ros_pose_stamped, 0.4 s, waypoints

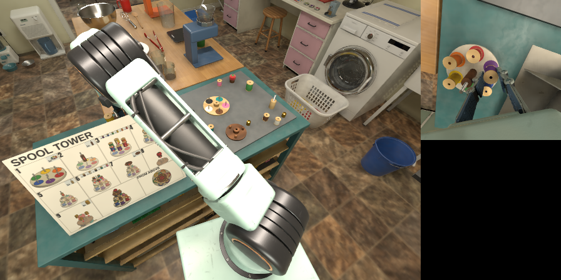R 594 277 92, -1 -1 -100, -71 -71 1, 35. Base. Head -18 54. Camera -11 113 697, 56 -18 -81, -30 -95 0
pose: {position: {x: 0.5941, y: 0.2768, z: 0.0917}, orientation: {x: 0.923, y: -0.384, z: -0.002, w: 0.005}}
gripper: {position: 0.0346}
base: {forward: 0.0000, left: 0.0000, turn_left: 0.000}
head: {pan: -0.306, tilt: 0.949}

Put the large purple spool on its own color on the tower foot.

pose: {position: {x: 0.5948, y: 0.2756, z: 0.0619}, orientation: {x: 0.923, y: -0.384, z: -0.002, w: 0.004}}
gripper: {position: 0.0267}
base: {forward: -0.0001, left: 0.0001, turn_left: 0.000}
